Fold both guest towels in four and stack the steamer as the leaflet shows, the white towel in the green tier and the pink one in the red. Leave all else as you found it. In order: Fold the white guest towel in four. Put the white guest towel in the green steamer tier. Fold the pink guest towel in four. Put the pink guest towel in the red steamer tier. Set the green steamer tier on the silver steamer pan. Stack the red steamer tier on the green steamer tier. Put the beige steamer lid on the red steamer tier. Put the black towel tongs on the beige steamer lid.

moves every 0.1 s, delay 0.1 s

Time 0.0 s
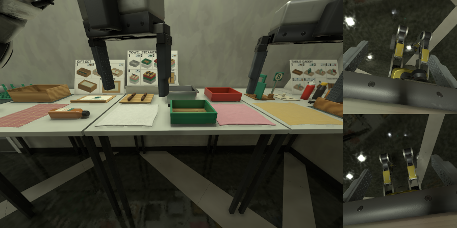C526 R555517297500600500593500463110e597495248 L485515298500600500593500463110e421494298 E522526

hold
R500498500 L500498500
R500494500e500494500 L500494500e500494500
R500489500e501488500 L500489500e500488500
R500485500e501484500 L500485500e499484500
R500480500e500481500 L500480500e500481500
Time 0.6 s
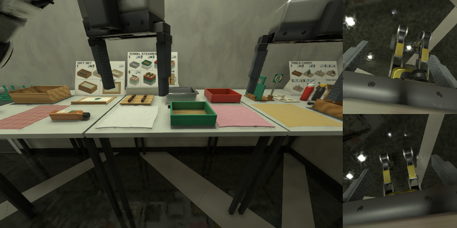C526 R555516297500600500593500463110e597496248 L485515299500600500593500463110e421495298 E522526

R500475500e498478500 L500475500e501478500
R500474500e498477500 L500474499e502477499
R500478500e499479500 L500478500e501479500
R500481500e500480500 L500481500e500480500
R500481500e500480500 L500481500e500480500
